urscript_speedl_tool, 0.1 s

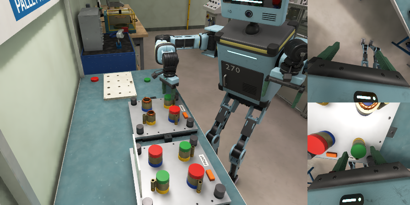R 79 596 987, 0 100 0, -56 0 83, 67. L 519 462 727, 0 100 0, -68 0 73, 110. Base. Camera 1589, 0 55 84, 100 0 0

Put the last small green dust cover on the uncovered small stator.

speedl(in_tool([-0.028, 0.130, -0.076, 0.00, 0.00, 0.28]), a=5) # right
rq_move(100) # right
speedl(in_tool([0.000, 0.000, 0.000, 0.00, 0.00, 0.00]), a=5) # left
rq_move(0) # left
set_base([0.000, 0.000, 0.00])
